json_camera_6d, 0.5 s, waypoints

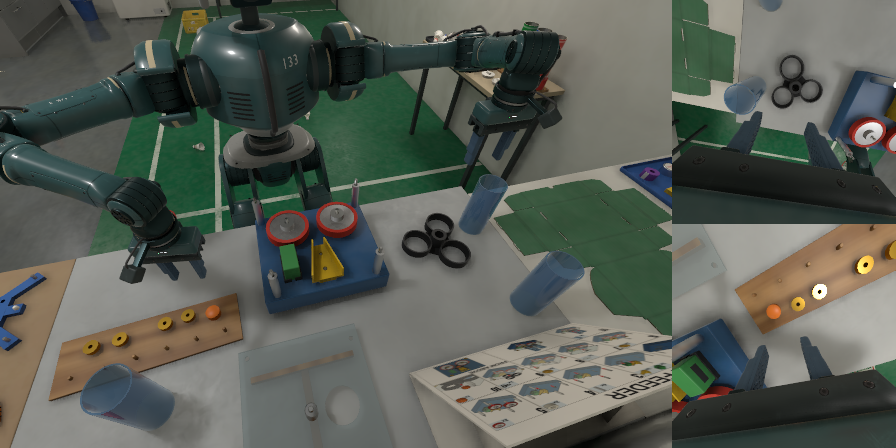R -307 101 626, 0 65 76, -100 7 -6, 45. L 325 -150 663, -1 65 76, -97 19 -18, 60. Base. Camera 693, 1 -65 -76
{"right": {"position": [-0.307, 0.101, 0.626], "rotation": [0.093, 0.759, -0.645, -0.996, 0.068, -0.063], "gripper": 0.045}, "left": {"position": [0.325, -0.150, 0.663], "rotation": [0.256, 0.733, -0.630, -0.967, 0.187, -0.176], "gripper": 0.060}, "base": [0.000, 0.000, 0.000]}

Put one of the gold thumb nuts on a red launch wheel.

{"right": {"position": [-0.344, 0.167, 0.650], "rotation": [0.399, 0.695, -0.599, -0.917, 0.299, -0.263], "gripper": 0.045}, "left": {"position": [0.325, -0.149, 0.663], "rotation": [0.256, 0.733, -0.630, -0.967, 0.187, -0.176], "gripper": 0.060}, "base": [0.000, 0.000, 0.000]}
